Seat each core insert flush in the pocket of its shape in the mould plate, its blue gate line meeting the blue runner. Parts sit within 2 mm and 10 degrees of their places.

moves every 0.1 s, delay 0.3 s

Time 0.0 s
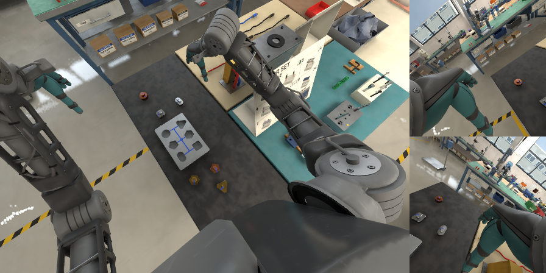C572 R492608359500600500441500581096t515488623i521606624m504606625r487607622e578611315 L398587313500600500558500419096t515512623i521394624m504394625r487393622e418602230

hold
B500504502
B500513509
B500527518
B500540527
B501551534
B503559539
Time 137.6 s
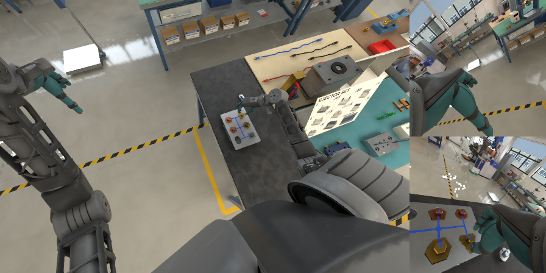C571 R561690355495600499407495538029t515525624i524569625m506569625r490540566e607637263 L398590314500600500559500419096t515512623i521394624m504394625r487393622e419606231

R501500510500517499500
R502500510500518499500
R502500509499518499500
R501500509500517499500
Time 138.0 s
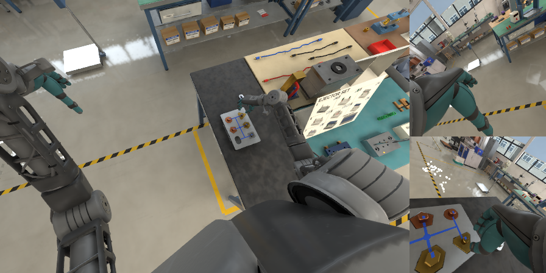C571 R561690359495600498419497558029t515525624i524569625m506569625r490540566e604639261 L398590314500600500559500419096t515512623i521394624m504394625r487393622e419606231

R500500509500517499500
R500501509500517499500
R500500509499518500500e479508497
R501499509499518500500e479507499
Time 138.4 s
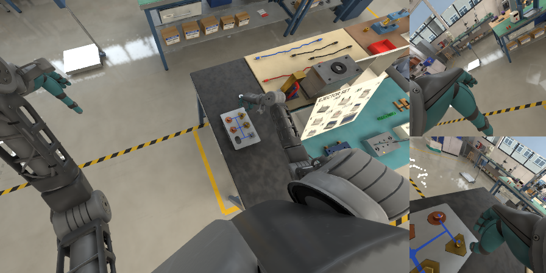C571 R562690363496600499437498577029t515525624i524569625m506569625r490540566e599641259 L398590314500600500559500419096t515512623i521394624m504394625r487393622e419606231

R501499509500517499500e487504500
R502500510500517498500e494501502
R502501510500517499500e491502503
R501500510500517499500e490502504
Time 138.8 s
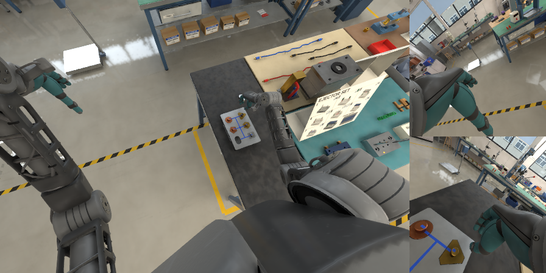C571 R562690367496600498459500591029t515525624i524569625m506569625r490540566e591644258 L398590314500600500559500419096t515512623i521394624m504394625r487393622e419606231

R500500509499517499500e493501506
R501499508499518499500e497500507
R501499509500518499500e497500508
R500499509500517499500e497499509
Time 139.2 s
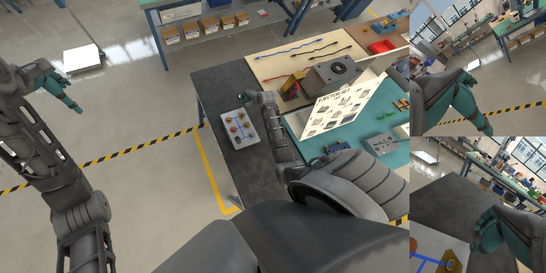C571 R563690371497600499483500598029t515525624i524569625m506569625r490540566e587645259 L398590314500600500559500419096t515512623i521394624m504394625r487393622e419606231

R500500509500517499500e495499511
R501501510500517500500e490500511
R501502510500517500500e490500512
R501501509500518499500e492499514
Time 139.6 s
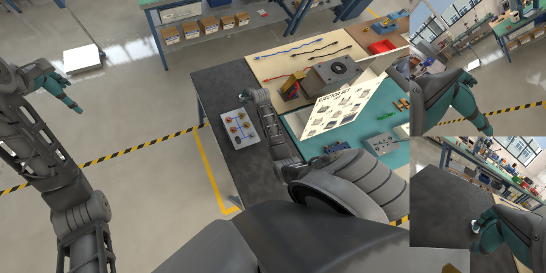C571 R563690374498600499508501600029t515525624i524569625m506569625r490540566e586645263 L398590314500600500559500419096t515512623i521394624m504394625r487393622e419606231

R502500510500518499500e489499514
R502500510500517499500e484499514
R501501510500517499500e482499514
R500500509500517499500e487497516
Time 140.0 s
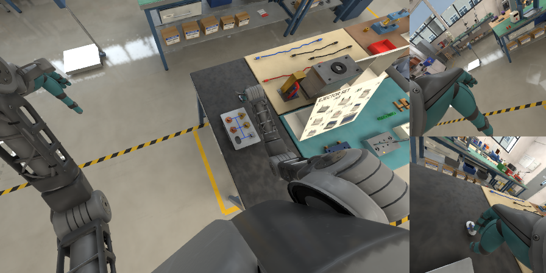C572 R561689380498600499534501594029t515525624i524569625m506569625r490540566e579643269 L395588316500600500558500419096t515512623i521394624m504394625r487393622e416604233

R500499509500517499500e492495518
R501499510500518499500e490495519
R501500510500518500500
R501501509500517500500
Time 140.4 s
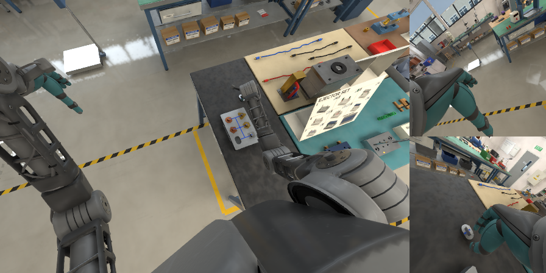C571 R564691383499600500556501583029t515525624i524569625m506569625r490540566e576644274 L398590314500600500559500419096t515512623i521394624m504394625r487393622e419606231

R501503509500517499500
R501507509500517499500
R501509507500513500500
R502510505500509500500
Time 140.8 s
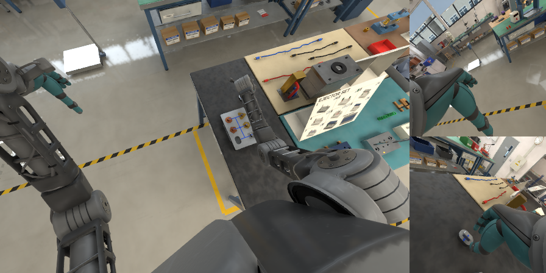C571 R565690387499600500575501566029t515525624i524569625m506569625r490540566e571642282 L398590314500600500559500419096t515512623i521394624m504394625r487393622e419606231

R502509502500506500500
R501506501
R500503500500501500500
R500501500
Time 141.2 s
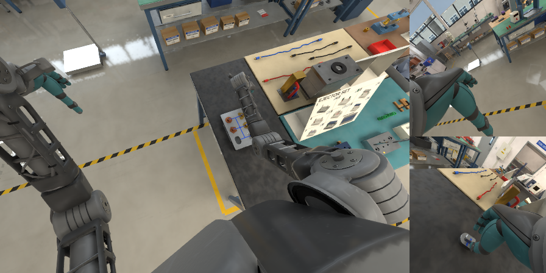C571 R565694390500600500587500550029t515525624i524569625m506569625r490540566e565639288 L398590314500600500559500419096t515512623i521394624m504394625r487393622e419606231

hold
hold
hold
hold
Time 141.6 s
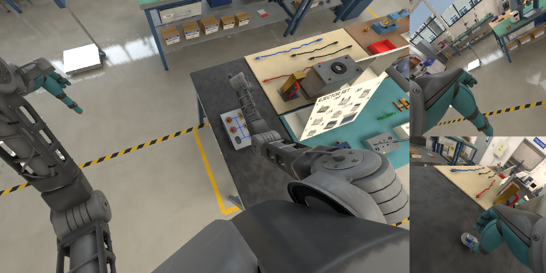C571 R565696390500600500588500547029t515525624i524569625m506569625r490540566e564638289 L398590314500600500559500419096t515512623i521394624m504394625r487393622e419606231

R499501501
R499503501
R499504501
R499505501t500503500m500498499
R498506501t500507499i500498500m500496499r500500498
R498507501t500502500i500499500m500499500r500499500
